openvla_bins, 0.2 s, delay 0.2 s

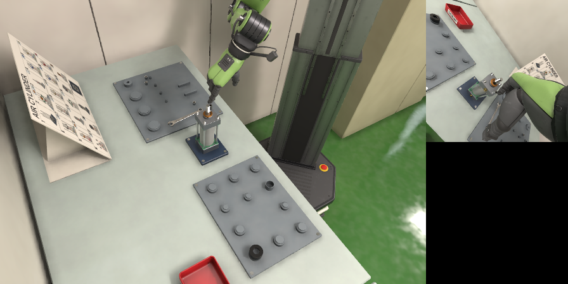R 28 -152 1029, -5 39 92, -77 57 -28, 58, tips 15 -5 124, 15 94 127, 6 44 74, -10 40 66. Base. Camera 881, 3 -64 -77

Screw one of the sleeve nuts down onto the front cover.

124 132 127 118 130 134 115 128 138 128 128 122 128 128 128 128 128 128 128 128 128 128
